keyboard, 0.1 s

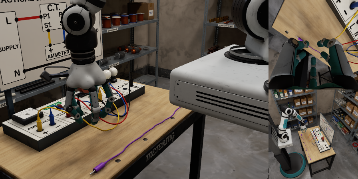R -121 333 677, 4 100 4, 71 -5 70, 49, tips 0 -33 147, 31 -10 147, 20 26 147, -19 26 147, -31 -10 147. Base. Camera 1267, 0 36 93, 100 1 0

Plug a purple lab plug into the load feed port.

> d9 f13 s15 k2 q3 j1
